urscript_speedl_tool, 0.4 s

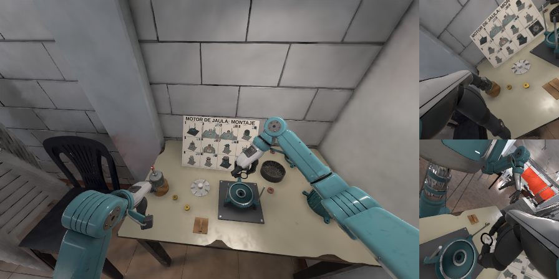R 133 463 341, -1 100 -1, -94 -1 -34, 14, tips 17 27 106, 17 66 108, 6 45 64. L -202 466 221, 0 100 0, 4 0 -100, 96, tips 15 12 123, 21 -106 124, 4 -106 125. Base. Camera 1431, 0 63 78, 100 0 0

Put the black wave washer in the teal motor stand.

speedl(in_tool([-0.006, -0.021, 0.203, 0.00, 0.00, -0.02]), a=5) # right
rq_move(228) # right
set_thumb([0.000, 0.000, 0.000]) # right
set_index([0.000, 0.000, 0.000]) # right
set_middle([0.000, 0.000, 0.000]) # right
speedl(in_tool([0.000, 0.000, 0.000, 0.00, 0.00, 0.00]), a=5) # left
rq_move(0) # left
set_thumb([0.000, 0.000, 0.000]) # left
set_index([0.000, 0.000, 0.000]) # left
set_middle([0.000, 0.000, 0.000]) # left
set_base([0.000, 0.000, 0.000])
